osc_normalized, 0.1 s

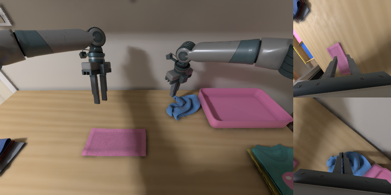R 692 -147 838, 12 6 -99, 50 -87 1, 4. L 570 210 910, -43 0 -90, 85 -34 -40, 40. Base. Head 0 42. Camera 140 0 1314, 74 0 -67, 0 -100 0

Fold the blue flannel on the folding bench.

[-0.019, -0.008, 0.051, 0.019, -0.033, -0.041, 1.00, 0.000, 0.000, 0.000, 0.000, 0.000, 0.000, 0.38, 0.000, 0.000, 0.000, 0.000, 0.000]
